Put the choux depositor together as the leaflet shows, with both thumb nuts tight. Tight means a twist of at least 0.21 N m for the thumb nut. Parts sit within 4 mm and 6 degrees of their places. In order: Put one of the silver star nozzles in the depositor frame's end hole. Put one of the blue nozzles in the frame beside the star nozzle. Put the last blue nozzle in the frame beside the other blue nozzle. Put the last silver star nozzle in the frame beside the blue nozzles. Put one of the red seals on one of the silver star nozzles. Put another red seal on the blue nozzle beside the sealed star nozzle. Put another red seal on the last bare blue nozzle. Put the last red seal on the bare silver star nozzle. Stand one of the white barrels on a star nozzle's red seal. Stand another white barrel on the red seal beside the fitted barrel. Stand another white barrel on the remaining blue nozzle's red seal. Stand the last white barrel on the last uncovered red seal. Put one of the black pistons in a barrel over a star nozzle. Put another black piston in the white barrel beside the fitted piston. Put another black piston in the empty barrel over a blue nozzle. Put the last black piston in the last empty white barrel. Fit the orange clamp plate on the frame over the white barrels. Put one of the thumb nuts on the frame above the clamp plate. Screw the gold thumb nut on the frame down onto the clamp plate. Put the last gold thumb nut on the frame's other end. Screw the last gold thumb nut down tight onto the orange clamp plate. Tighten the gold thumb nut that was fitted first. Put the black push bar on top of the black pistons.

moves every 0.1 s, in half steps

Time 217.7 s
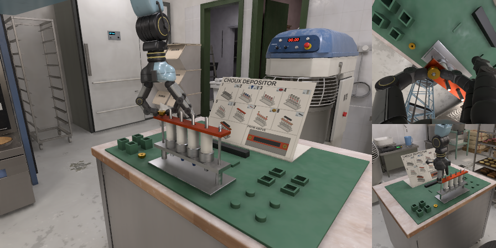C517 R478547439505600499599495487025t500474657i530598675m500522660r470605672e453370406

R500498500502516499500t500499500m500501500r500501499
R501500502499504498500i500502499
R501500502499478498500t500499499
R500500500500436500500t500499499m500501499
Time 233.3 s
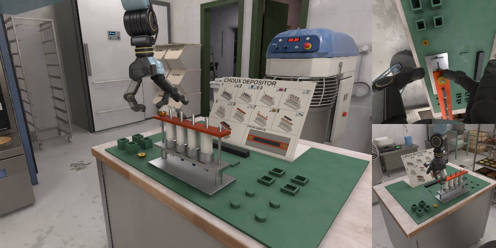C517 R466545444505600503584495554039t500468658i530623659m500530660r470623658e453366403

R435588524500476500500i500502498r500503497
R456608516500484500500
R469614510501490502500
R480616505503496501500i500503497
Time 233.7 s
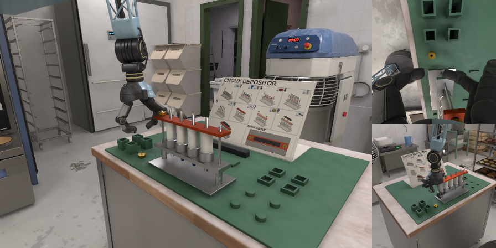C517 R457563447504600502578495562039t500468658i530623659m500530660r470625657e447384413

R490610504i500503497
R496590500
R498564501
R500534500
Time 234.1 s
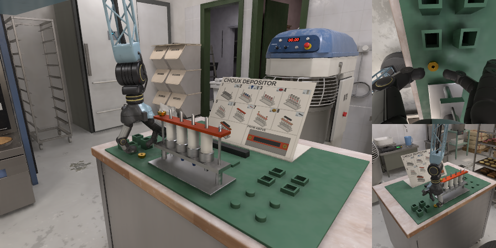C517 R456583448504600503578495563039t500468658i530622659m500530660r470625657e447400419

hold
hold
hold
R502508499
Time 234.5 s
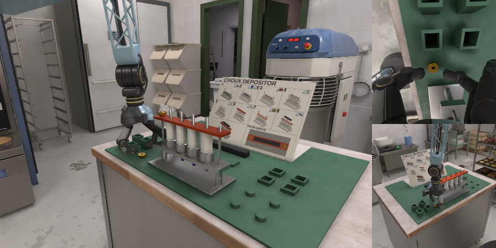C517 R456583448504600504578494563039t500468658i530622659m500530660r470625657e447402419

R501518497
R501524497
R500524500500498500500t500502500i500502498m500499500
R500522500t500505500m500495500
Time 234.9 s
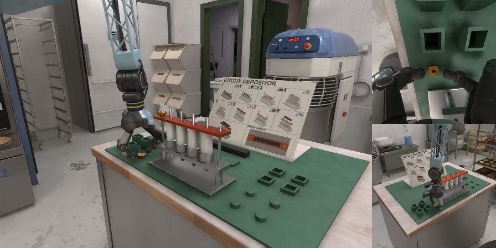C517 R456588448504600503577495563038t500469658i530622660m500530660r470625657e447406420

R500520500t500509500m500492500
Rt500511500i500503497m500489500
R502504499t500499500m500499500r500499501
Rt500499499i500501499m500497498r500496504
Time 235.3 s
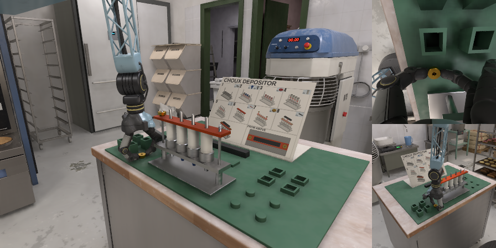C517 R456590448504600503577495563026t500475658i530621660m500524661r470625657e447408421

Rt500502497i500498502m500492495r500493506
Rt500505497i500494505m500490495r500493506
Ri500492506m500492496r500492506
Rt500507498i500492506m500491497r500492506
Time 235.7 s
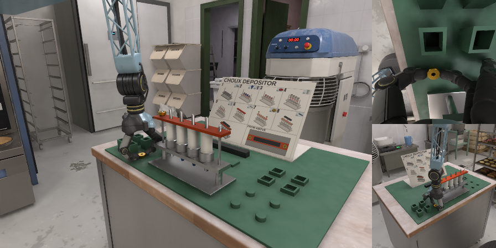C517 R456590448504600503577495563025t500474657i530614666m500522658r470616664e448408421

Ri500494504r500492506
Ri500495504r500492505
Rt500507497i500495503m500490496r500492505
Ri500494503m500489496r500492505
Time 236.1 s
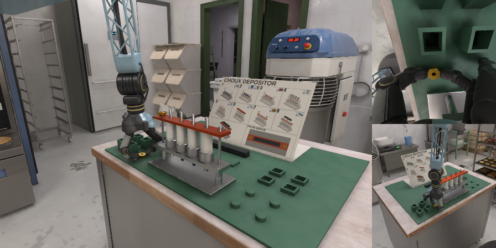C517 R456590448505600504577494563024t500475657i530609669m500522659r470608669e447408421

Rr500492505
Ri500494504
R499498498i500492505
R499494498
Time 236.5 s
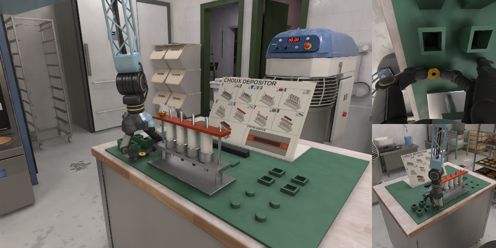C517 R456590448505600504577494563024t500475657i530605672m500522660r470605672e447408421

R499476498i500496502
R499446498
R500414500i500498501r500498501
R502394499i500497501r500498501
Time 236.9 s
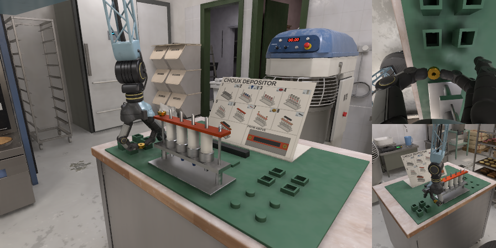C517 R456578448504600504577494563024t500475657i530601674m500522660r470601674e447399418

R507384496
R514382489498498501500i500497501r500498501
R525388480498492501500i500496501
R538394470498488501500
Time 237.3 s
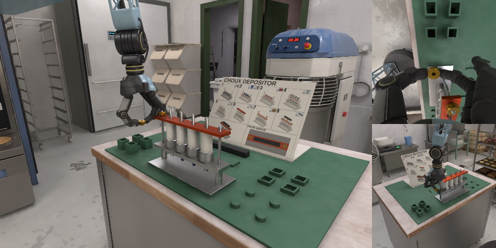C517 R458557446504600504576494565024t500475657i530597675m500522660r470599675e449377410

R552404458497484499500
R564416448497476499500
R573434440498470501500
R580448436498464501500
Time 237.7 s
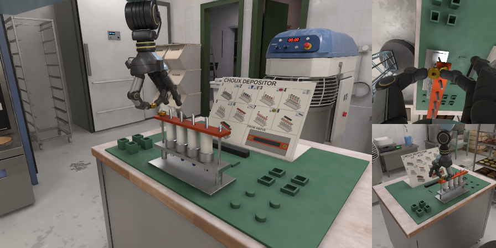C517 R470540436503600505564494576024t500475657i530595676m500522660r470599675e461360399

R582462435500462500500
R577474438500460500500
R575484439497460499500
R574488442497460499500
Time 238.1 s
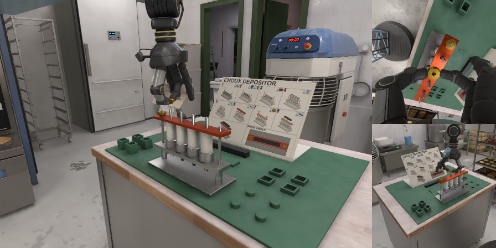C517 R488533422502600505537495593024t500475657i530595676m500522660r470599675e478353391

R575494439498460501500
R575498439500460500500
R579502434500462500500
R583504432500462500500
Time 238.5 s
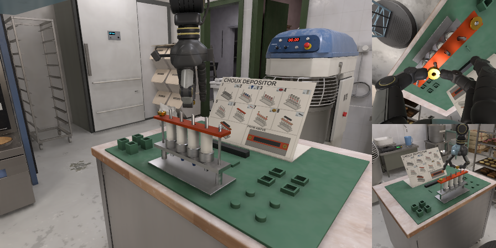C517 R503533409501600506510494599024t500475657i530595676m500522660r470599675e495351383

R586512430498464501500
R586520430498468501500
R572530441500476500500
R547536461500486500500
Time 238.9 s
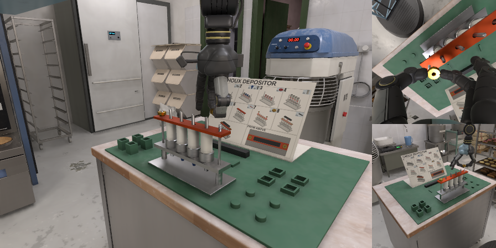C517 R518537397499600505490494599024t500475657i530595676m500522660r470599675e514354376

R522532479
hold
R501502497499500498500
R500498500
